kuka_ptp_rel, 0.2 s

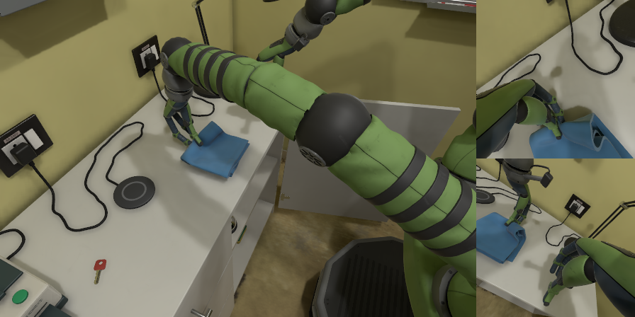R joints -25 19 -11 108 -44 31 43, 622 -159 915, -7 0 -100, 100 0 -7, 40, tips 15 14 147, 23 68 144, 6 68 144. L joints -14 63 9 44 -33 71 26, 766 41 837, -44 0 -90, -90 -1 44, 0, tips 8 -28 146, 24 -40 142, 5 -47 145. Torso joints 310. Camera 412 539 1379, 29 -63 -72, -91 -41 0

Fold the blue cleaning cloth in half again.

R: GRIP(39.5)
L: PTP_REL {A1 0.04, A2 0.02, A3 0.00, A4 -0.04, A5 0.01, A6 0.00, A7 -0.05}
L: GRIP(0.0)
L: SET_thumb({thumb_x -1.0, thumb_y 12.7, thumb_z 3.4})
L: SET_index({index_x 2.8, index_y -10.3, index_z 4.3})
L: SET_middle({middle_x 0.4, middle_y -9.4, middle_z 2.5})
